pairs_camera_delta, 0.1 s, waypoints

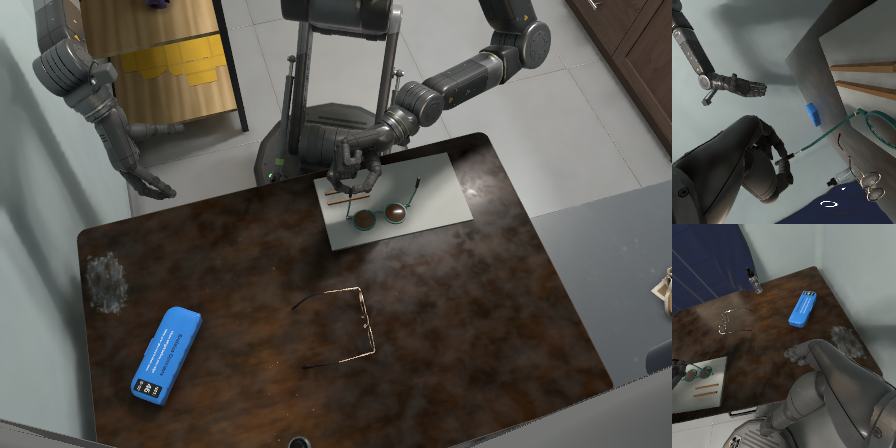R -290 -113 985, 71 15 69, -12 99 -9, 96, tips 15 -12 123, 21 106 124, 4 106 125, -13 107 122, -28 104 102. L 23 -54 1012, -16 94 -28, 99 15 -7, 0, tips 17 -36 107, 19 -52 109, 6 -45 64, -10 -42 57, -22 -41 51. Base. Camera 1019, 1 -45 -89

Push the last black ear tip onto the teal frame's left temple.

R: position x=+0 y=+0 z=+0 rotation rx=+0.1 ry=-0.3 rz=-0.2 thumb thumb_x=+0 thumb_y=+0 thumb_z=+0 | L: position x=+0 y=+3 z=+7 rotation rx=-0.5 ry=+0.1 rz=+0.0 grip=+1 thumb thumb_x=+2 thumb_y=-12 thumb_z=-7 index index_x=+3 index_y=+14 index_z=-10 middle middle_x=+0 middle_y=+0 middle_z=+0 ring ring_x=+0 ring_y=+0 ring_z=+0 little little_x=+0 little_y=+0 little_z=+0
